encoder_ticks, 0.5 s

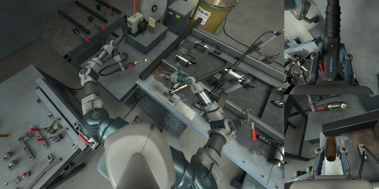R joints 71 27 -68 93 -85 44 -16, 556 81 314, 14 86 -49, 94 -28 -22, 19. L joints 68 55 -58 56 97 -100 -47, 522 462 202, -17 -42 -89, 67 61 -42, 36. Torso joints 280. Base. Camera 102 32 952, 33 17 -93, 47 -88 0
2858,2359,1270,3103,1084,2550,1861,19,2827,2679,1391,2682,3151,905,1517,36,280,0,0,2048

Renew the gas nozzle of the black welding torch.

2887,2550,1297,3266,1166,2704,1790,1,2799,2688,1387,2712,3151,1036,1721,0,281,0,0,2048
